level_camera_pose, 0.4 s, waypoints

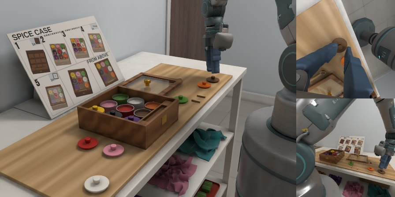R 273 407 1199, 6 97 -25, 24 -26 -94, 24. Base. Camera 1270, 0 41 91, 100 0 0
R568602550506597475524474406024 B500500500

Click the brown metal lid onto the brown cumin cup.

R568609550
